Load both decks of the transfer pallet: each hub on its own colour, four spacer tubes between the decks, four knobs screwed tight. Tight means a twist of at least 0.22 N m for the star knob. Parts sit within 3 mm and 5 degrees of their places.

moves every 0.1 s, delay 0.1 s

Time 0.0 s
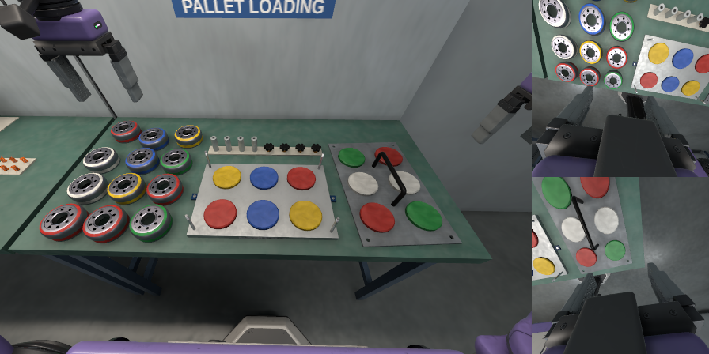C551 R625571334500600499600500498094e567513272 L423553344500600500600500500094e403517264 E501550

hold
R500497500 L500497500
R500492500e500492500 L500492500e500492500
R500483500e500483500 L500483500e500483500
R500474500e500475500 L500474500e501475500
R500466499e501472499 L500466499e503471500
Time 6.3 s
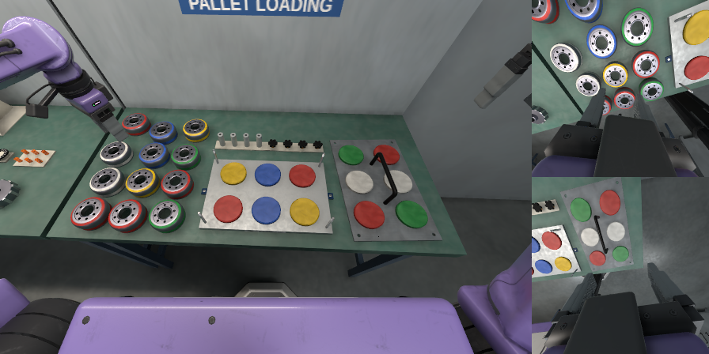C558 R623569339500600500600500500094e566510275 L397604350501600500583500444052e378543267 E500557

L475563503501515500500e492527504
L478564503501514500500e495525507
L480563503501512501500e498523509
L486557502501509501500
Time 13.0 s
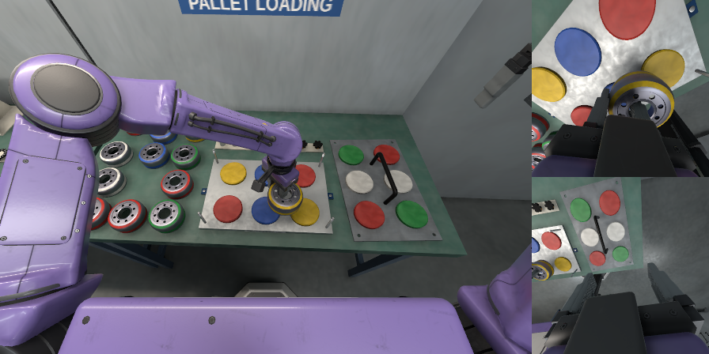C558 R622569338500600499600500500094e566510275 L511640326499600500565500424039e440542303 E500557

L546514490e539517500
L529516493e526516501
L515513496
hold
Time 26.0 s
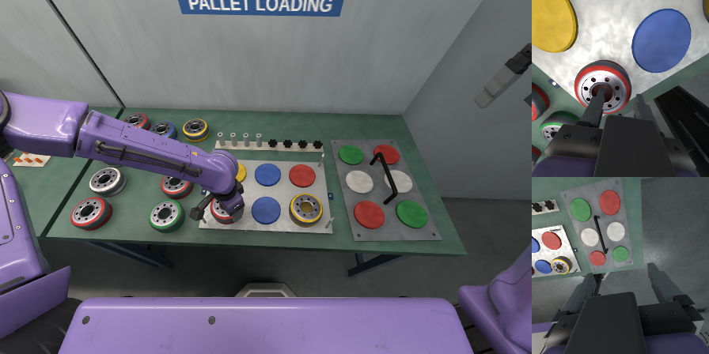C558 R622569339500600500600500500094e566510275 L473646313500600501565500424052e409541296 E500557

L458485530
L449493536
L444497539
L443498540e468515481
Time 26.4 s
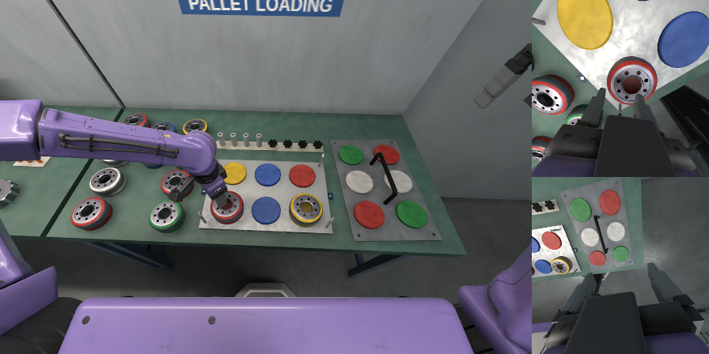C558 R623569338500600500600500500094e566510275 L460641323500600500565500424052e398541289 E500557

L442498541e472517483
L442498542
L441499543
L441499543
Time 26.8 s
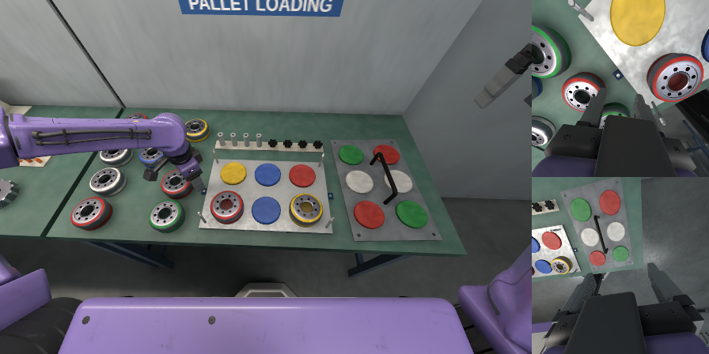C558 R623569339500600500600500500094e566510275 L441640336500600500565500424052e388546283 E500557

L442499542
L444499541e494514500
L444499540e496516503
L443501540
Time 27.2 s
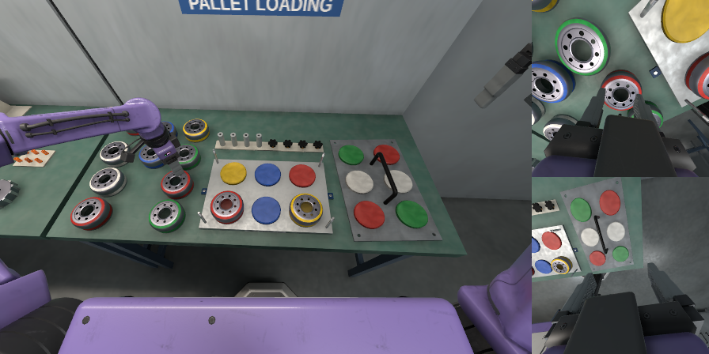C558 R623569339500600500600500500094e566510275 L423639350500600500565500424052e385550282 E500557

L444502540
L448503539
L456507535
L464512529
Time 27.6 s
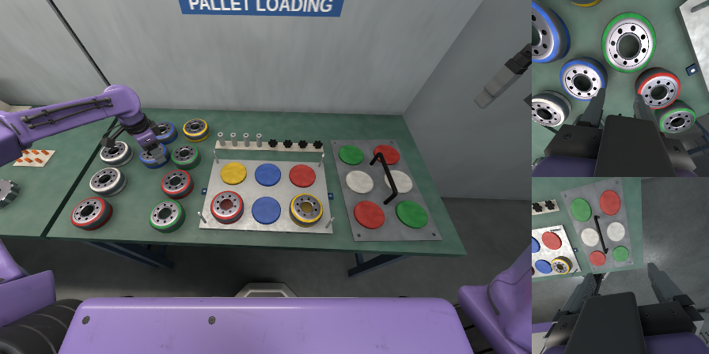C558 R623569338500600500600500500094e566510275 L405640363500600499565499424052e386555285 E500557

L476516521
L487517513
L495512506
L499507502
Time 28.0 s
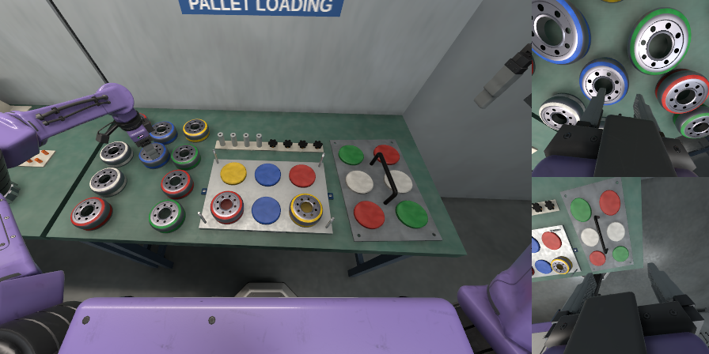C558 R623569338500600500600500500094e566510275 L397645369500600500565500424052e390560289 E500557

hold
hold
hold
hold
L501506501
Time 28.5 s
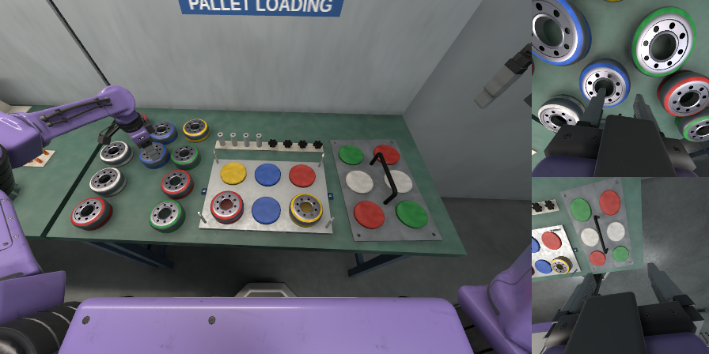C558 R622569339500600500600500500094e566510275 L397646369500600500565500424052e390561290 E500557

L502513501
L502519501
L502521501
L501521501
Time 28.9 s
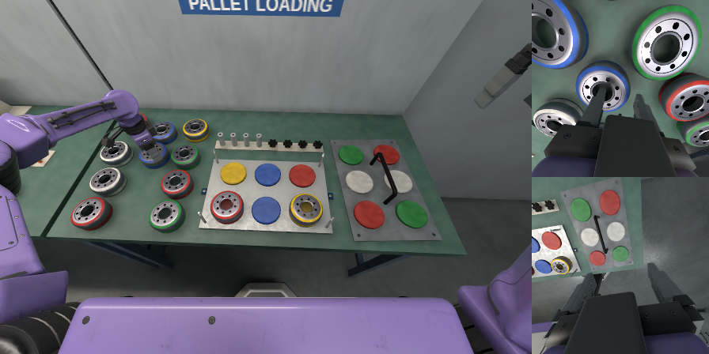C558 R623569339500600500600500500094e566510275 L397650370500600500565500424052e391562291 E500557

L501521500
L501517500
L500513500
L500508500
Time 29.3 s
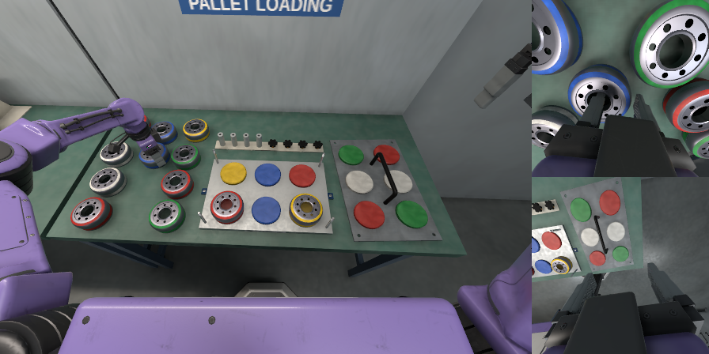C558 R623569338500600500600500500094e566510275 L398657370500600500565500424052e392565293 E500557

hold
hold
L500500500500500500476
hold
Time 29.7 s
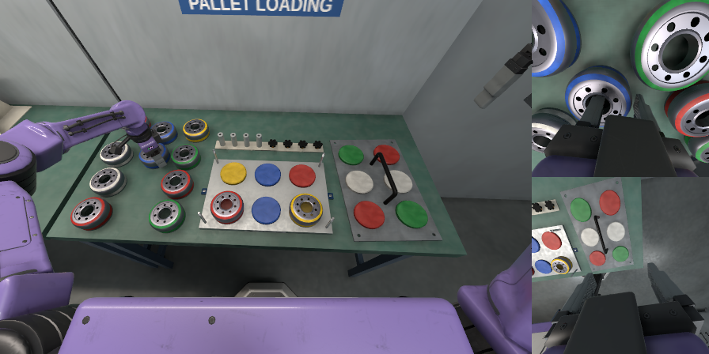C558 R623569338500600500600500500094e566510275 L397658370500600500565500424052e393566293 E500557

hold
hold
L500498500e497502498
L500490500
L500480500
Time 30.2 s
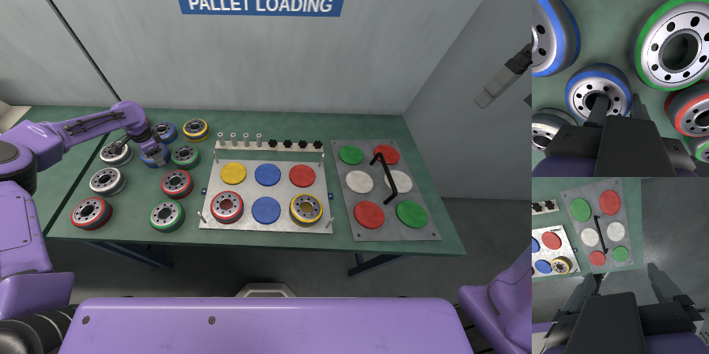C558 R623569339500600500600500500094e566510275 L397658370500600500565500424039e393567293 E500557

L501469500
L502463500
L502464499
L501472500
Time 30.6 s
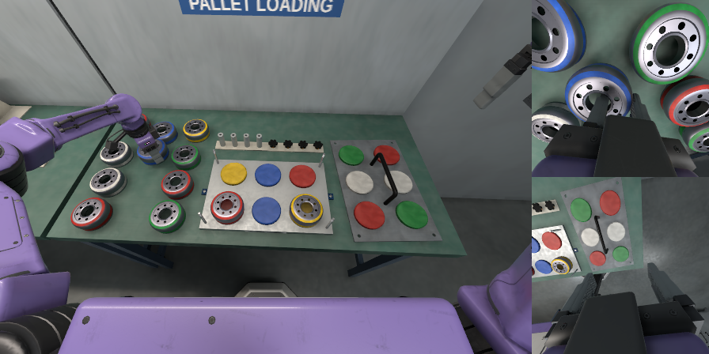C558 R623569338500600499600500500094e566510275 L398651370500600500565500424040e391564291 E500557

L500482501
L500491501
hold
hold
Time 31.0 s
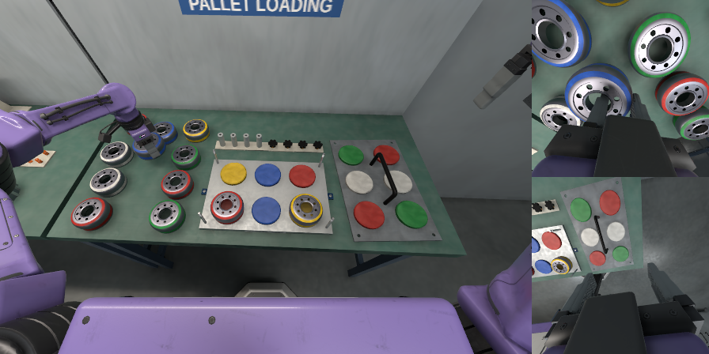C558 R623569338500600499600500500094e566510275 L398645370500600500565500424040e391561290 E500557

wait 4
L501497499
hold
hold
hold
L500497500
hold
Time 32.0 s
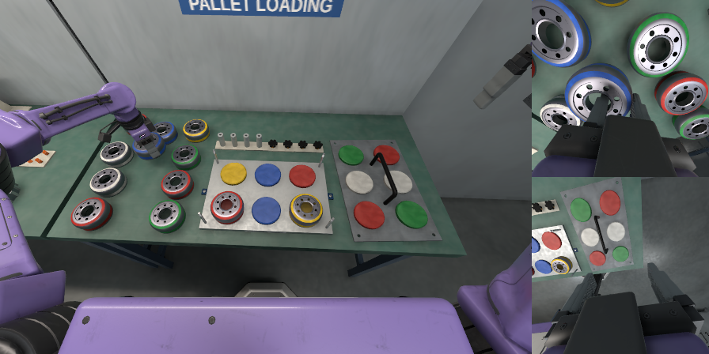C558 R623569338500600499600500500094e566510275 L398644370500600500565500424039e391560290 E500557

L501497499
L507492496
L515487491
L529484483e492487489
L542485474
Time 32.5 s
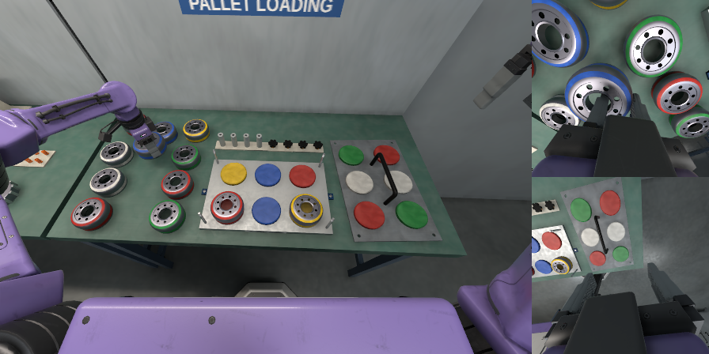C558 R623569338500600499600500500094e566510275 L401642368500600500565500424040e390559289 E500557

L554488468
L561490466
L564492465
L565494465e506485500
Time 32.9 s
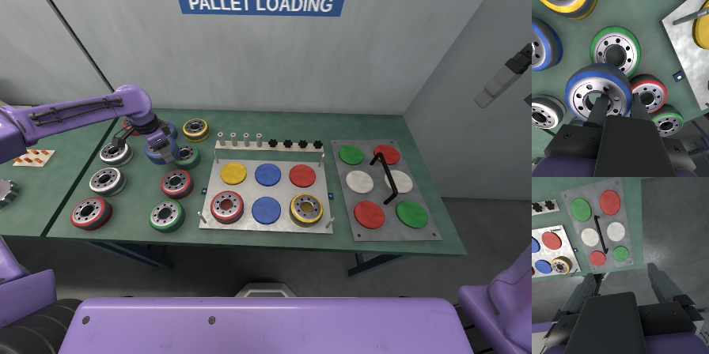C558 R623569338500600499600500500094e566510275 L417639359500600500565500424040e388553286 E500557

L565495465
L565496465
L565496466
L566497466
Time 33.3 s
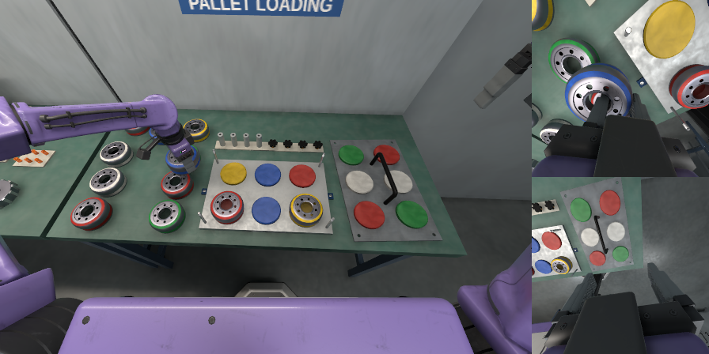C558 R623569338500600499600500500094e566510275 L438638348500600500565500424040e391548286 E500557

L566497465e527485514
L565496464e529486514
L564496463
L564496463
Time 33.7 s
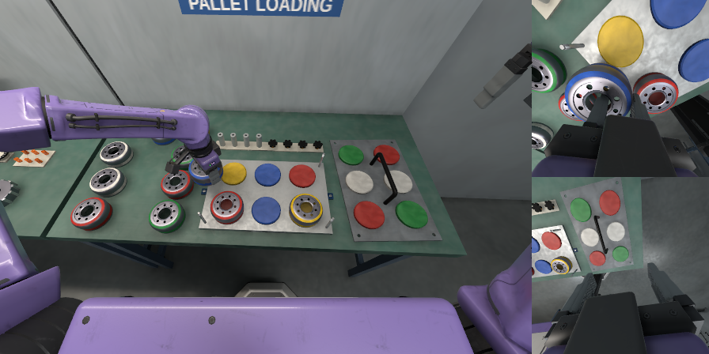C558 R622569338500600499600500500094e566510275 L459637337500600500565500424040e399543291 E500557

L564496463501500500500e542486514
L565496463
L565498463
L565500463
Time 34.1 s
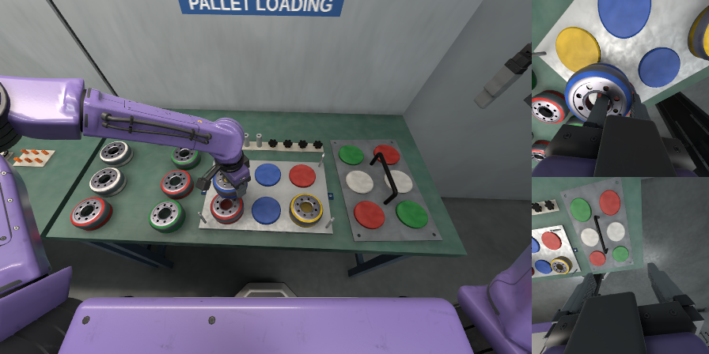C558 R623569338500600499600500500094e566510275 L480636325500600500565501424039e412538295 E500557

L561503465e552496510
L554507469e548502509
L541518476e541509510
L528528484e534514510
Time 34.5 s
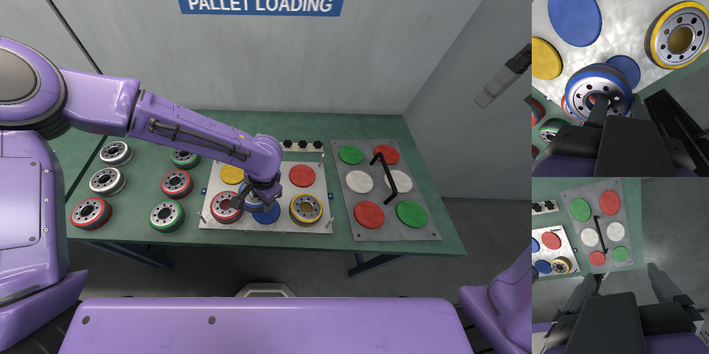C558 R622569338500600500600500500094e566510275 L499638314499600500565501424039e429536299 E500557

L516533492e525517510
L507531497e518517508
L502525500e511514506
L501519500e508510504
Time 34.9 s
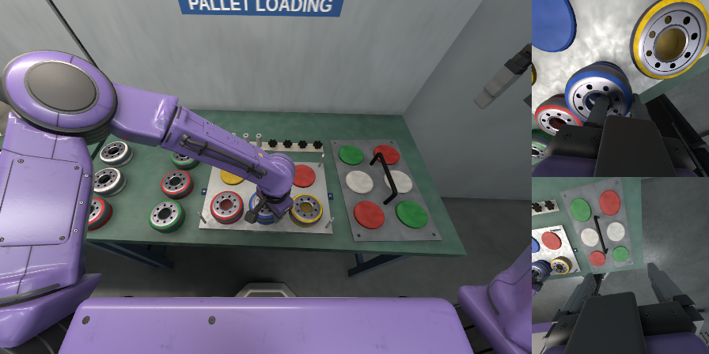C558 R622569338500600499600500500094e566510275 L505649311500600500565500424039e439541302 E500557

L500514500e506508503
L500510500e505505502
Le503503501
L500502499
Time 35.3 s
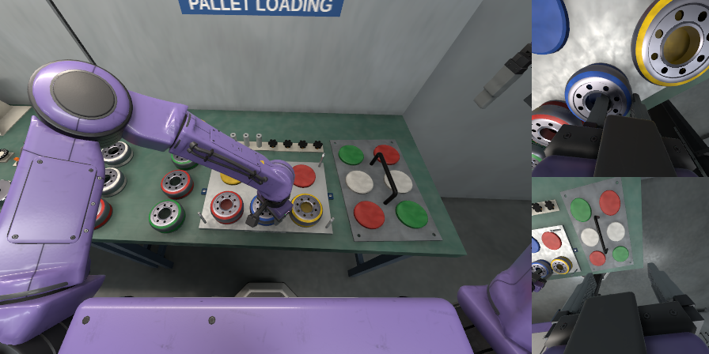C558 R622569338500600499600500500094e566510275 L505654311500600501565501424039e441544304 E500557

hold
hold
hold
L500503499500500500515
L500503499500500500513
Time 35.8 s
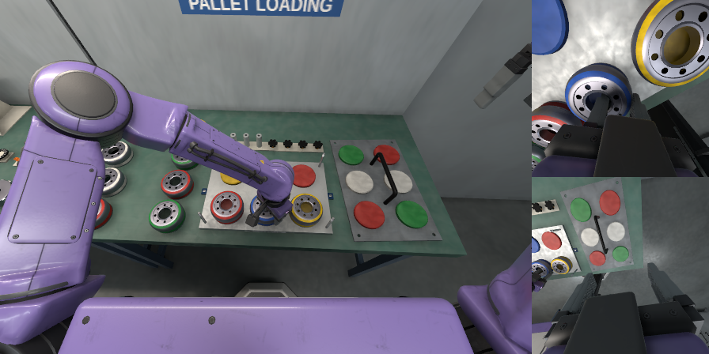C558 R623569338500600499600500500094e566510275 L505654312500600500565500424039e441545304 E500557

hold
hold
L499494500
L499484500
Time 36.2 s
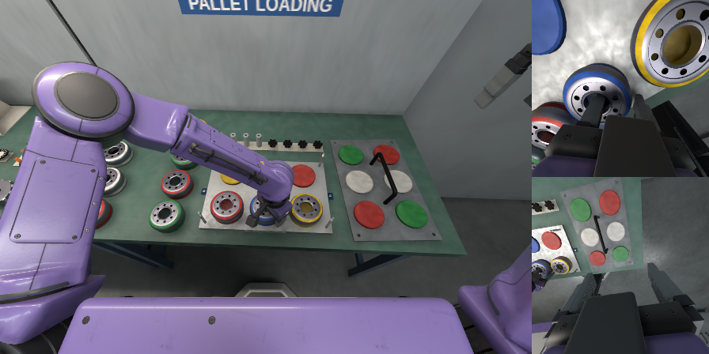C558 R622569339500600500600500500094e566510275 L505655311500600500565500424052e441545304 E500557

L498474500
L495466501
L486466505500499500500
L473472510
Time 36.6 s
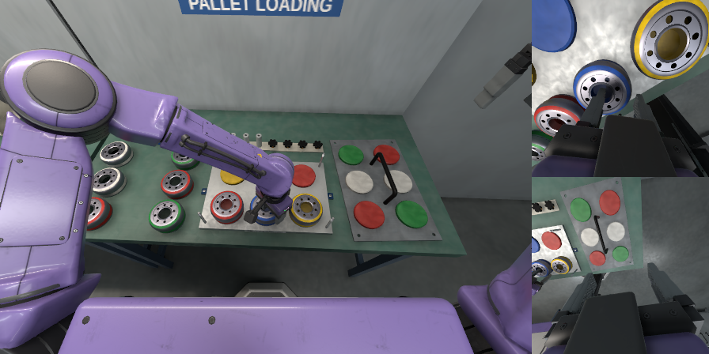C558 R622569339500600500600500500094e566510275 L504646312500600500565500424052e439541302 E500557

L459481517500498500500e458491491
L447490522500497500500e450497491
L439495526500496500500e446502489
L436496527500496501500e446503486
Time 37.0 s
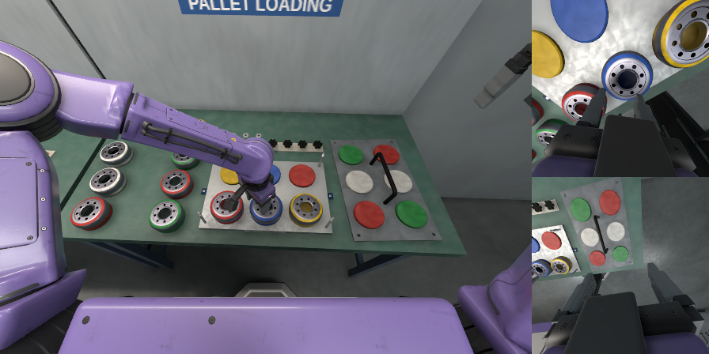C558 R622569339500600500600500500094e566510275 L491640317501600501567500426052e427536299 E500557

L435495527499496501500e448504483
L435495526500496501500e449505480
L435497526500496501500e452508479
L434499526500496501500
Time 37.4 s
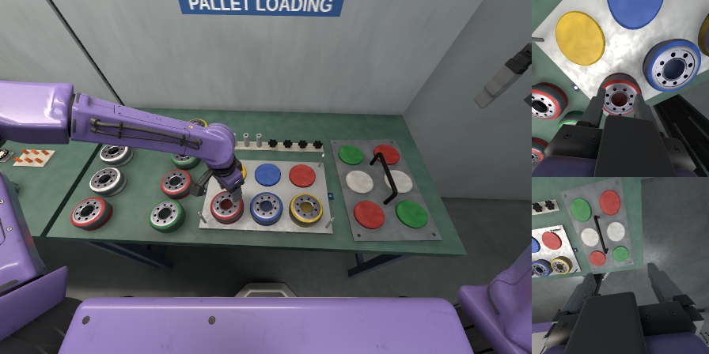C558 R622569339500600500600500500094e566510275 L470639326501600500570500429052e409538294 E500557

L434500527
L433501528500497500500
L434501528500496500500e466514479
L434500529500496501500e470515481
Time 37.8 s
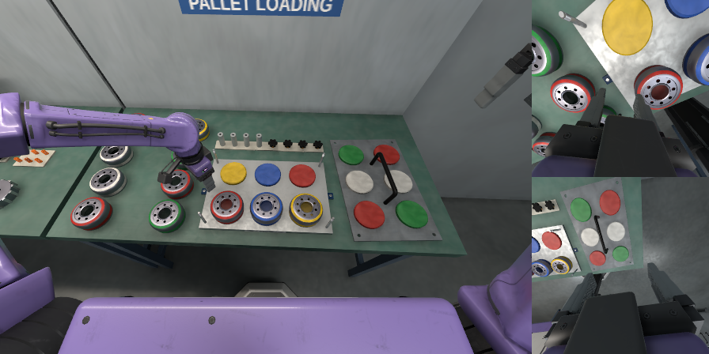C558 R623569338500600500600500500094e566510275 L449639335501600500573499432052e395541287 E500557

L435501527500496501500e475515483
L435504525500496501500e479515485
L439509523e483516489
L447513521500497501500e488516494
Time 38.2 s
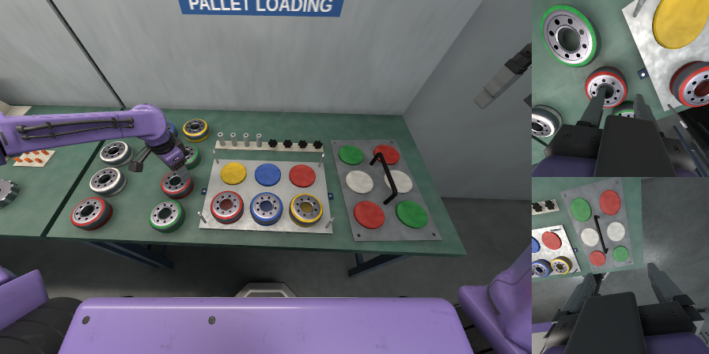C558 R623569338500600499600500500094e566510275 L428639343501600500576499435052e386546281 E500557

L460516516
L476517510
L489515505
hold
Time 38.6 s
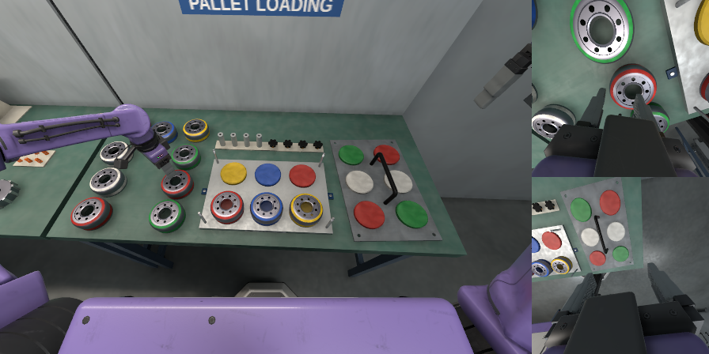C558 R623569338500600500600500500094e566510275 L415644348500600500577499436052e383551280 E500557

L500504500
hold
hold
hold
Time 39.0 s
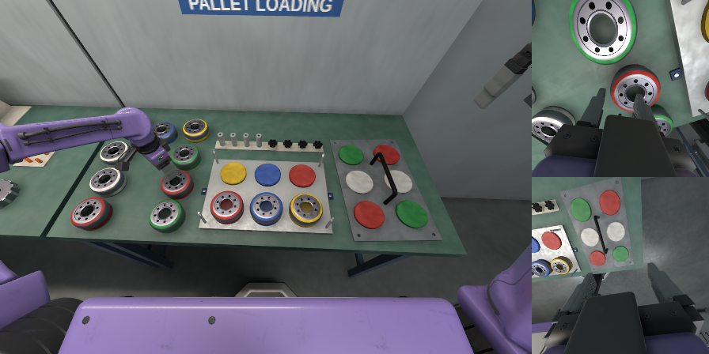C558 R622569339500600500600500500094e566510275 L415646348500600500577500436052e383552280 E500557

L501505501
L501511502
L502518502
L501523501
L501523501
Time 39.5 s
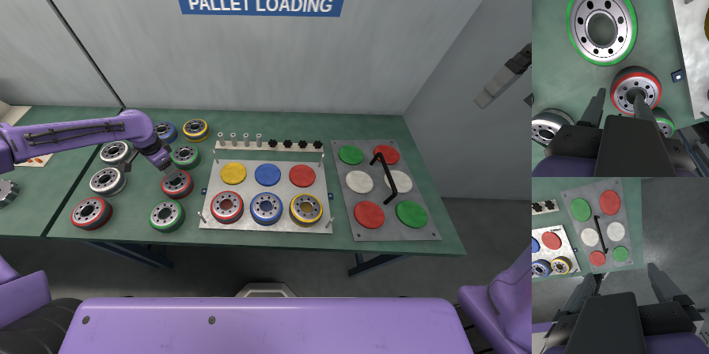C558 R622569339500600500600500500094e566510275 L415649349500600500577500437052e384553282 E500557

L501522500
L501517500
L501512500
L500507499
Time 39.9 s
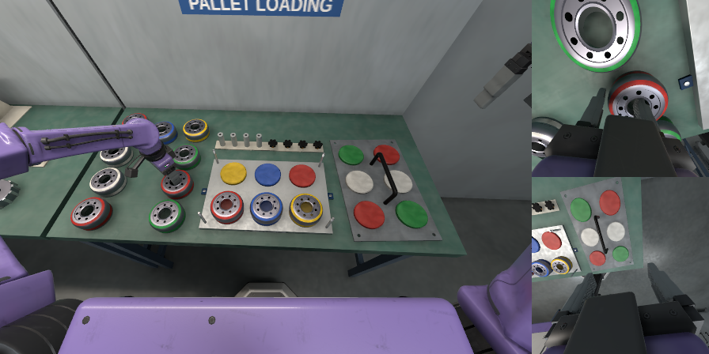C558 R623569338500600500600500500094e566510275 L416656349500600500577500436052e386555284 E500557

hold
L500501500
L500500500500500500476
hold
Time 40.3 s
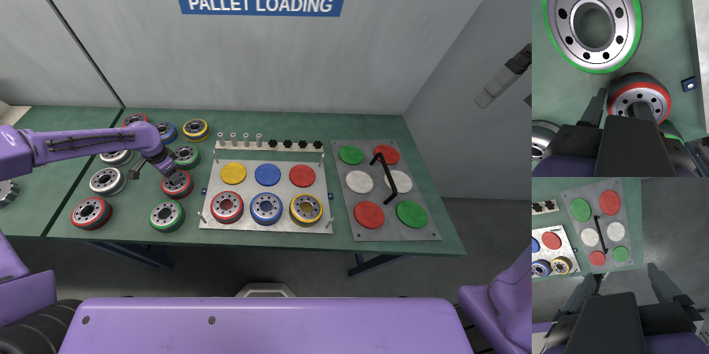C558 R622569339500600500600500500094e566510275 L416658349500600500577500436052e386556285 E500557

hold
hold
L501498500
L501490500
L501479500e495494492
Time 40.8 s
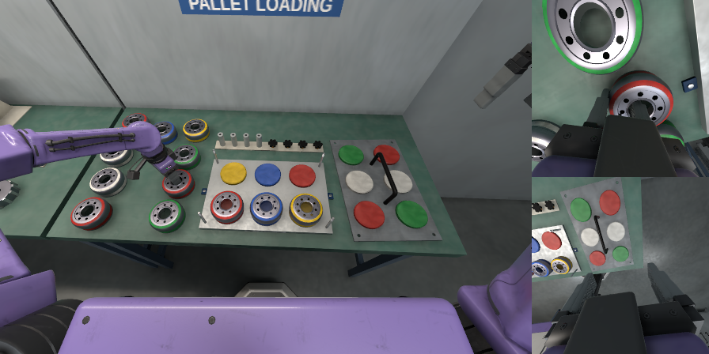C558 R623569339500600500600500500094e566510275 L416658349500600500577500437039e386556285 E500557

L500468500
L500464499
L499465500
L500473500
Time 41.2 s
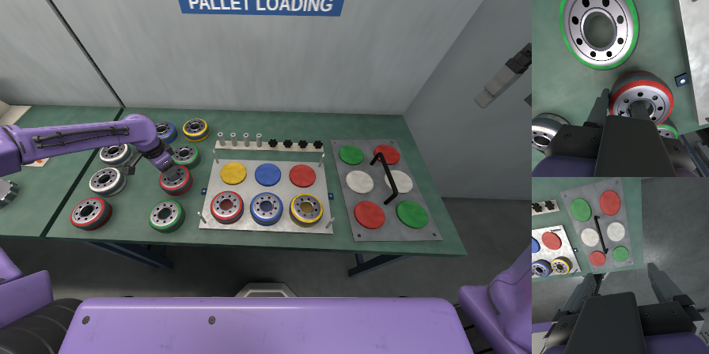C558 R623569338500600499600500500094e566510275 L416650349500600500577500436039e385553282 E500557

L500483500
hold
hold
hold
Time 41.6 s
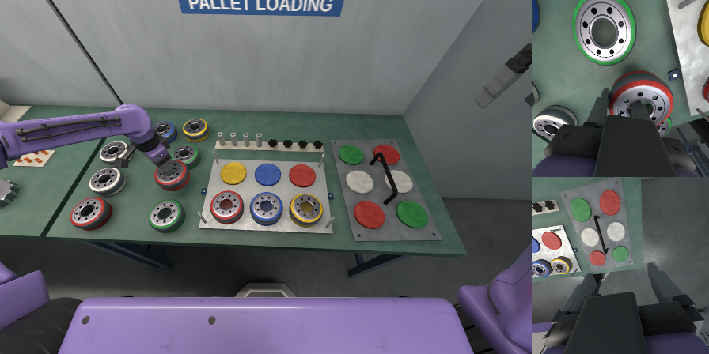C558 R623569338500600499600500500094e566510275 L415644349500600500577500436039e384550280 E500557

L504490500
L511482500500500499500
L528476501e508489504
L544475501e516487512
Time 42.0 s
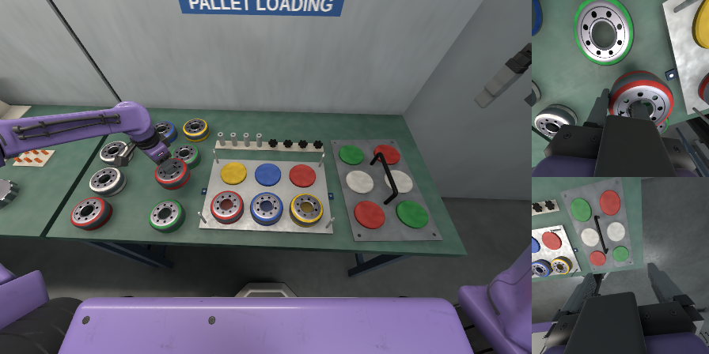C558 R623569338500600499600500500094e566510275 L417641349500600500577500437039e385549280 E500557

L559479503e526485520
L567484504e534485526
L571490505e539488528
L572493504e542492529
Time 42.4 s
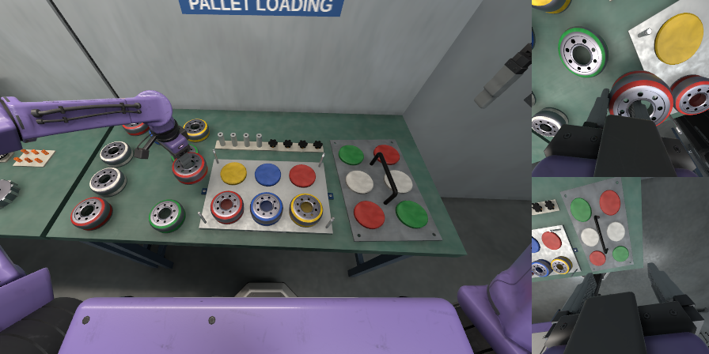C558 R623569338500600499600500500094e566510275 L435635350500600500577501437039e391545285 E500557

L572496504
L573497503
L573497503
L574497504e551502522
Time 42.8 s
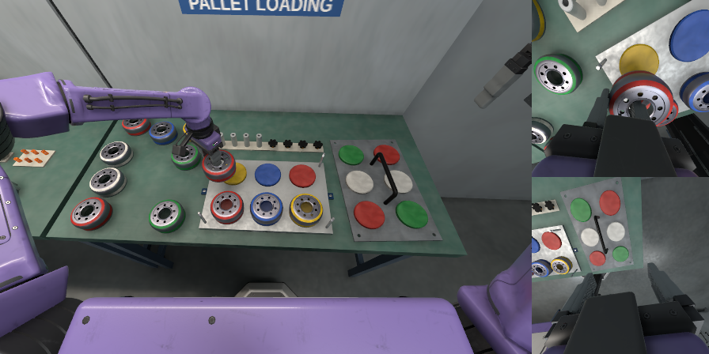C558 R623569338500600499600500500094e566510275 L459635352500600500577500437040e406542294 E500557

L573497504e552505520
L572499504e553509518
L570501504e554511515
L570502504e556515513
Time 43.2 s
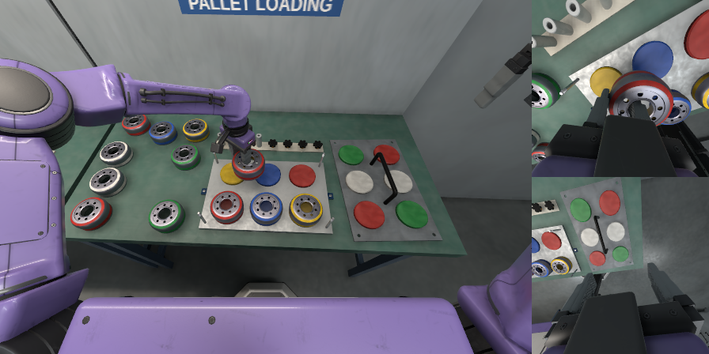C558 R622569338500600500600500500094e566510275 L482634353499600500577500437040e423543301 E500557

L570504505e557519510
L572506505e560524507
L572509506e562530503
L570514506e564537499
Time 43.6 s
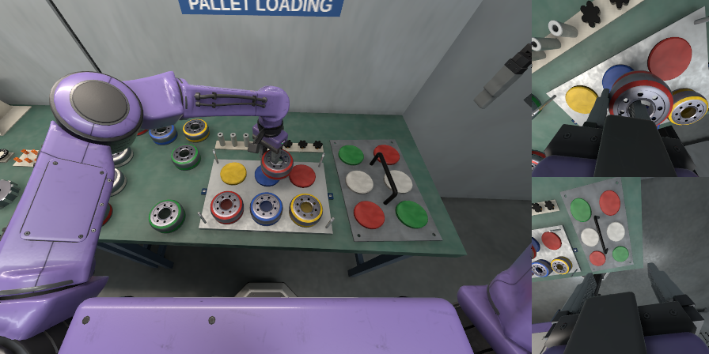C558 R622569338500600500600500500094e566510275 L505637355499600500577500437040e442549305 E500557

L560521506
L548527505
L530529504
L515528502
